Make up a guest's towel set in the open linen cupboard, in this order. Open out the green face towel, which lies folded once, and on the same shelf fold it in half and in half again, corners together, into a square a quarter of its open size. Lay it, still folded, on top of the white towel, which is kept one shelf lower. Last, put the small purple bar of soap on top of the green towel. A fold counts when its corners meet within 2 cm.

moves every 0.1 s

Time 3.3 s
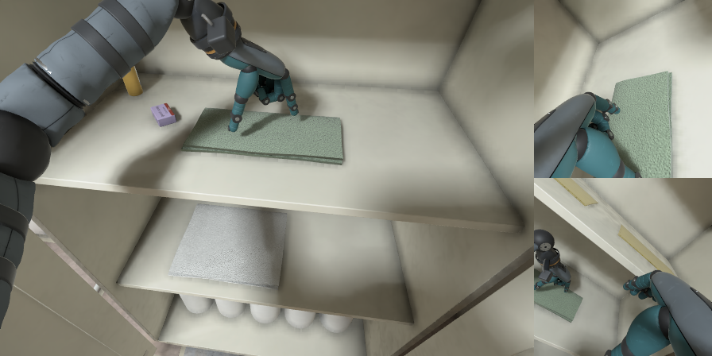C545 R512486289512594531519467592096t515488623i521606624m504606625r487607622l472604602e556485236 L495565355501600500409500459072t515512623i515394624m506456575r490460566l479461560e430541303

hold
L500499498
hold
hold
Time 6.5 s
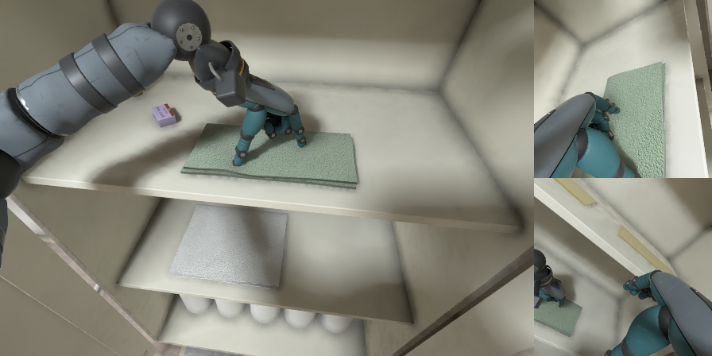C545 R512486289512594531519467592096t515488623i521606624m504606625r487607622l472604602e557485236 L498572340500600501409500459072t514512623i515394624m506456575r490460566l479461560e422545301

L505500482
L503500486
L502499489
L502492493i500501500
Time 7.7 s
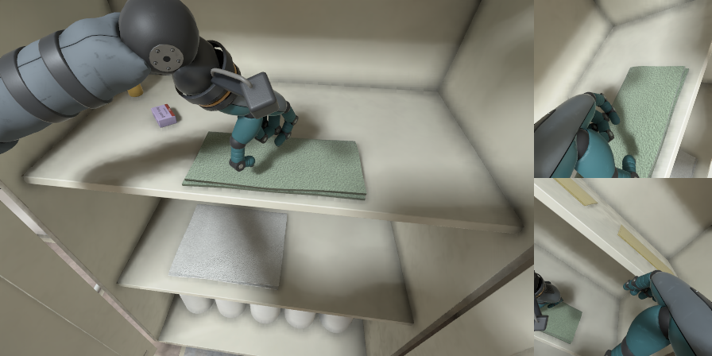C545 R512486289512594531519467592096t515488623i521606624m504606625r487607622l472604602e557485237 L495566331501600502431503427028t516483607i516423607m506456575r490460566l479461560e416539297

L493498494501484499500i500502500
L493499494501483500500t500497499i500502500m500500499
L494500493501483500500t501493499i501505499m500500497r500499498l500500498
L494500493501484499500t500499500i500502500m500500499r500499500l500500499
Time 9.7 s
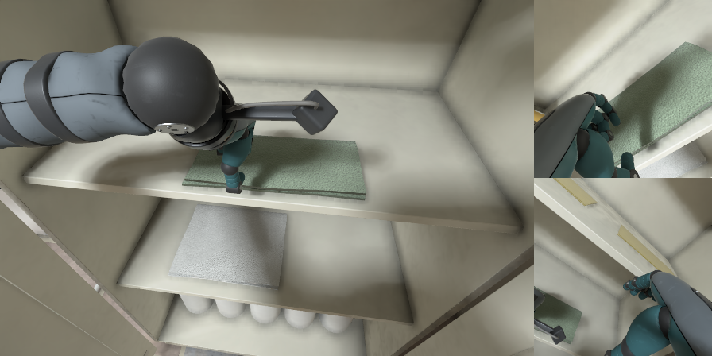C545 R512486289512594531519467592096t515488623i521606624m504606625r487607622l472604602e557485237 L487568326501600508487508401025t516481606i517425607m506456574r490460566l479461560e417533296

hold
L500509500
L501517501
L501518500
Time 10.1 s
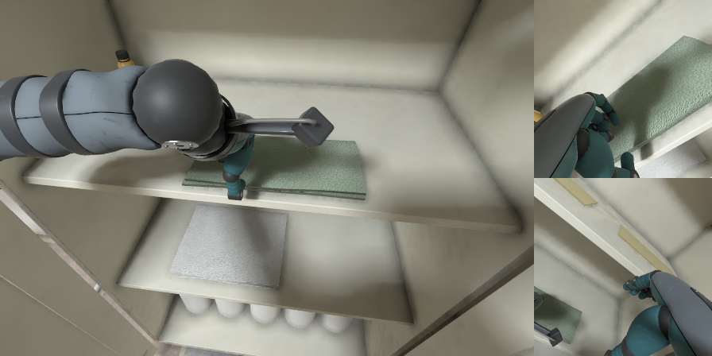C545 R512486289512594531519467592096t515488623i521606624m504606625r487607622l472604602e557485237 L487573326501600508486508401025t516481606i517425607m506456574r490460566l479461560e417535296

L500513499
L500510499
L500507499
hold
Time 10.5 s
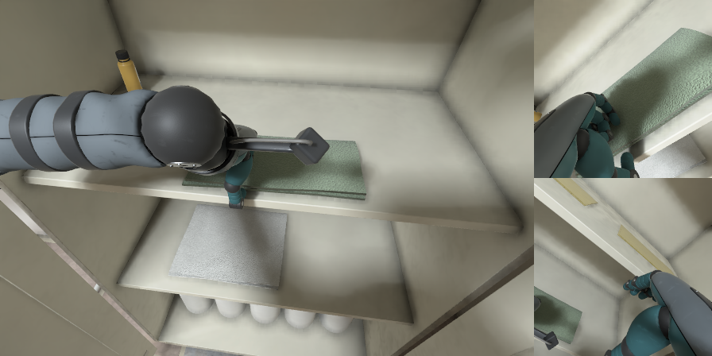C545 R512486289512594531519467592096t515488623i521606624m504606625r487607622l472604602e557485237 L487577326501600508486508401025t516481606i517425607m506456574r490460566l479461560e416538297

hold
L501500499t500498501i500502501
Lt500496501i500504501
Lt500496500i500505500
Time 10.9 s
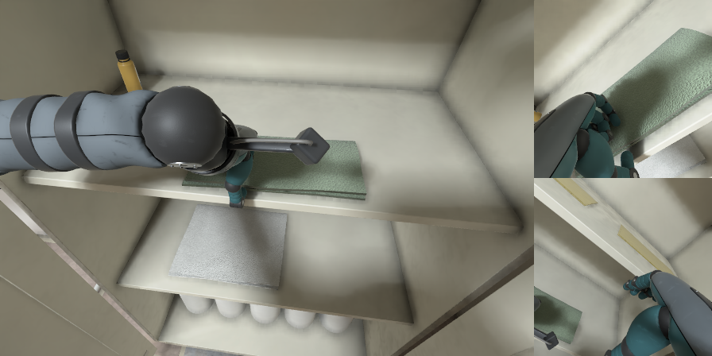C545 R512486289512594531519467592096t515488623i521606624m504606625r487607622l472604602e557485237 L487577326501600508487508401021t516478607i517427608m506456574r490460566l479461560e416538297

Li501505500
L500500498499500500500i501505500
Lt501498500i501505501
Lt501497500i500505500
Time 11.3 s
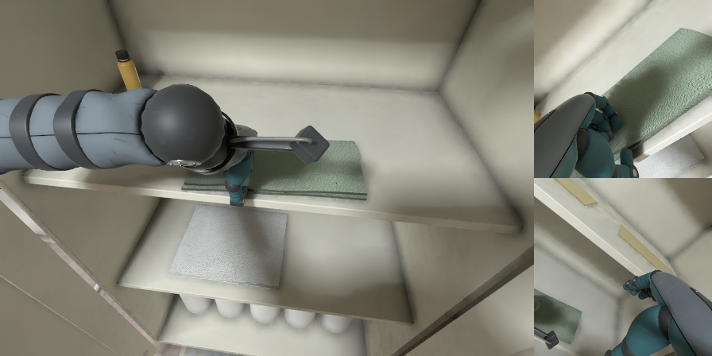C545 R512486289512594531519467592096t515488623i521606624m504606625r487607622l472604602e557485237 L487577326501600507487507401016t517475607i518433608m506456574r490460566l479461560e416538297

Lt501497500i500505500
Lt500497500i500505500
Lt500497500
Lt500496500i500500499
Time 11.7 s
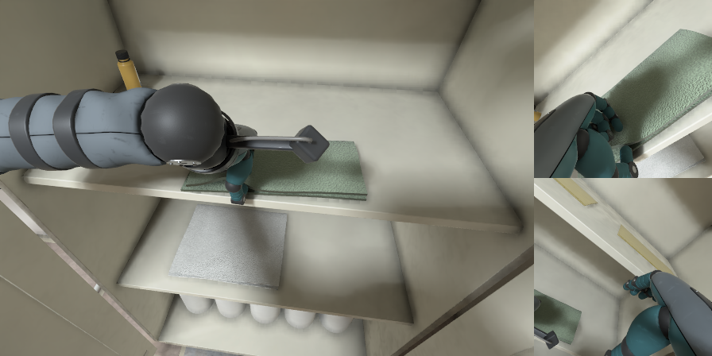C545 R512486289512594531519467592096t515488623i521606624m504606625r487607622l472604602e557485237 L487576326501600507487507401012t517472607i518436608m506456574r490460566l479461560e416538297

Lt500496500i500499500
Lt500496500
Lt500496499
hold
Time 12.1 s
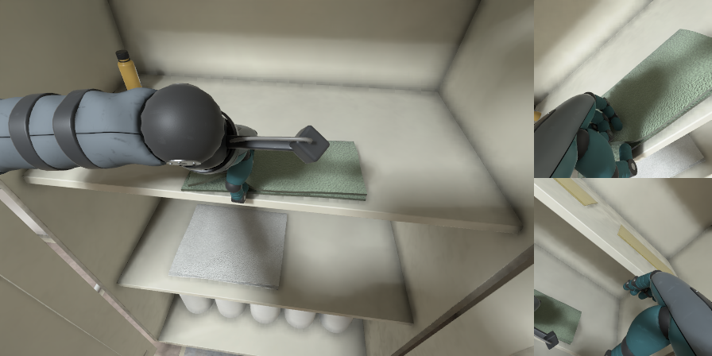C545 R512486289512594531519467592096t515488623i521606624m504606625r487607622l472604602e557485237 L487576326501600507487507401009t517470607i517434608m506456574r490460566l479461560e416538297

Lt500497500
Lt500497500
Lt500499499i500503499r500500499
Lt501496497i501507497m500500497r500500497l500500498
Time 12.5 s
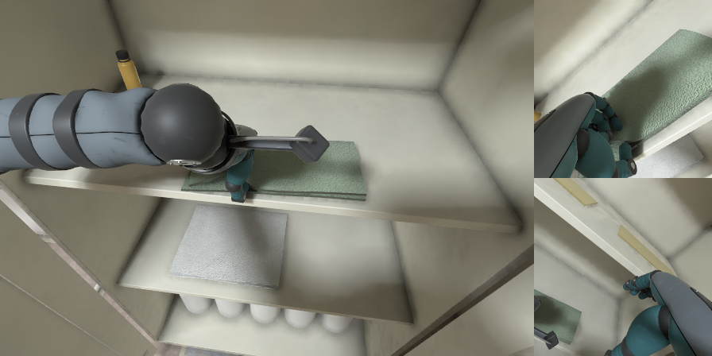C545 R512486289512594531519467592096t515488623i521606624m504606625r487607622l472604602e557485237 L487576326501600507487507401009t517469606i517435608m506456574r490460566l478461559e416538297

Lt501492496i502510496l501500497
L501500500t501492497m500500497r500500497
L501494503t501493498i501505498m500500497r500500497l501499497
L501488506i500504499m500500497r500500497
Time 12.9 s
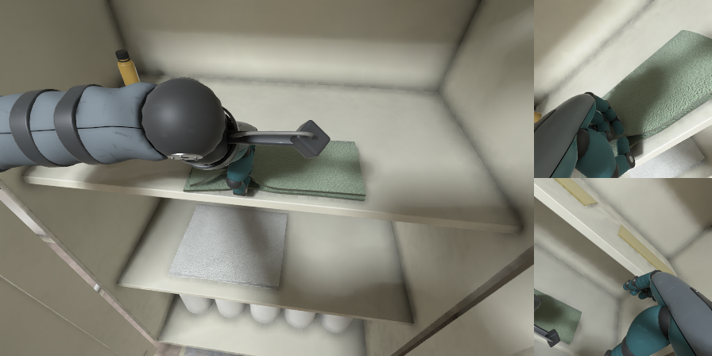C545 R512486289512594531519467592096t515488623i521606624m504606625r487607622l472604602e557485237 L487575327501600507487507401000t518461603i519443604m506456570r490460562l479460555e416537297

L502484508t500496499m500500497r500500497l500500498
L502483509t500496499i501504500m500500497r500500497l500500498
L502482509t500495499i501505499m500500497l500499498
L501484508t500494498i501506498m500500497r500499498l500499498
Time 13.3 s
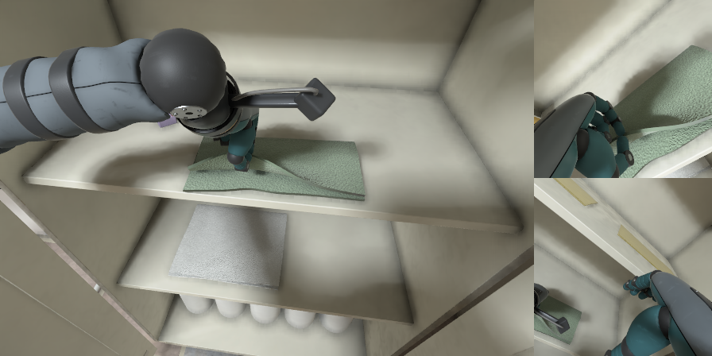C545 R512486289512594531519467592096t515488623i521606624m504606625r487607622l472604602e557485237 L488568332501600507487507401000t519460604i519444606m506456566r491460558l479460553e418535297

L501491504i501507497m500500497
Lt500493497m500499498r499499498l500499499
Lr499499499l500499499
Li501507497m500499499
